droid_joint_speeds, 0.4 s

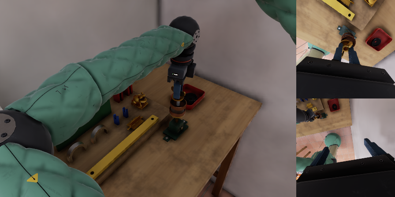R joints 127 -19 69 95 48 115 88, 504 -544 679, 0 0 -100, 0 -100 0, 110. L joints 100 5 -92 95 -81 88 -73, 658 -248 197, 0 0 -100, 30 -95 0, 20. Torso joints 585. Camera 352 269 668, 50 -59 -64, -77 -63 -2

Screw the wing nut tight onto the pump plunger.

[0.00, 0.00, 0.00, 0.00, 0.00, 0.00, 0.00, 0.00, -0.02, -0.05, -0.02, -0.05, -0.02, -0.01, 0.00, 1.00, 0.000]
